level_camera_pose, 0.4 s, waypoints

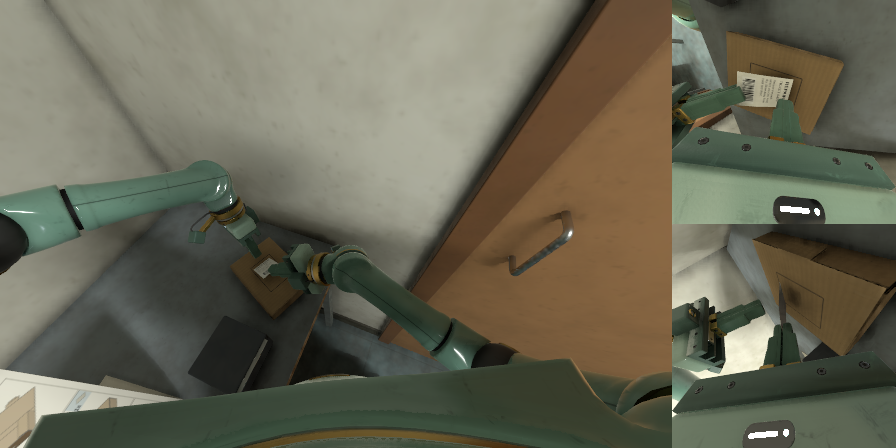R -147 541 257, -85 48 21, 38 84 -38, 0. L -203 539 306, 22 95 -22, -68 31 67, 0. Base. Head -5 54. Camera 1432, 0 81 59, 100 0 0
R463635314415548521538584462000 L449635326522595478432531567000 B500500500 E500500

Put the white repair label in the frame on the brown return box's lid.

R463639315413545522536586464000 L453639322522595478433531567000
